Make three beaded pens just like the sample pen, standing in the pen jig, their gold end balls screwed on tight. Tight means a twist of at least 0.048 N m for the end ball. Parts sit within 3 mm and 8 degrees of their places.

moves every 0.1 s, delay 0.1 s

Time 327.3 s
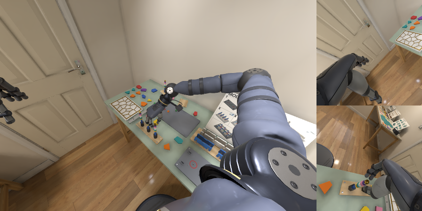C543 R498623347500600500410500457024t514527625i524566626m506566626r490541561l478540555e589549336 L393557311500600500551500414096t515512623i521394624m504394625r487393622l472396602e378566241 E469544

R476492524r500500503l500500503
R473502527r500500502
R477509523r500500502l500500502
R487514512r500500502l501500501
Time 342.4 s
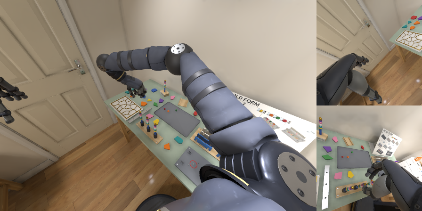C543 R474594371500600500599500513026t515526624i524567625m506567625r490540566l478539560e521533339 L393557311500600500551500414096t515512623i521394624m504394625r487393622l472396602e378566241 E469544

done
